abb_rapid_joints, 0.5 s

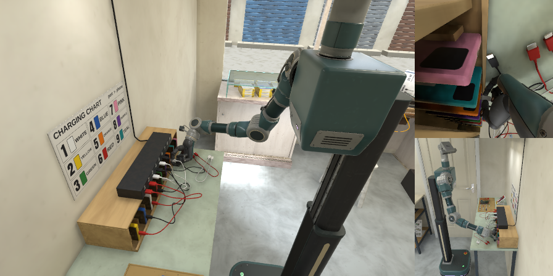R joints 12 21 11 61 73 -80 101, 537 -242 52, 57 82 -1, -20 12 -97, 0, tips 14 39 105, 19 61 109, 6 45 62, -11 43 56, -22 42 51. Torso joints 905. Base. Camera 286 590 731, 8 -84 -54, -99 -12 3
MoveAbsJ [12.3,21.5,11.2,61.2,72.7,-79.5,100.7], vmax, fine, tool0;
g_MoveTo 0.0;
Set_thumb [13.7,39.5,105.3];
Set_index [18.8,60.7,109.0];
Set_middle [6.5,44.8,62.3];
Set_ring [-10.6,43.3,56.2];
Set_little [-22.0,41.7,50.9];
Set_torso [904.7];
Set_base [0.0,0.0,0.0];

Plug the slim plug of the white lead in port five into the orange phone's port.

MoveAbsJ [12.4,21.5,11.1,61.6,72.2,-78.7,101.0], vmax, fine, tool0;
Set_thumb [19.5,52.5,97.2];
Set_index [21.8,44.7,99.0];
Set_middle [6.5,44.8,65.3];
Set_ring [-10.6,42.3,57.2];
Set_little [-21.3,40.9,51.7];
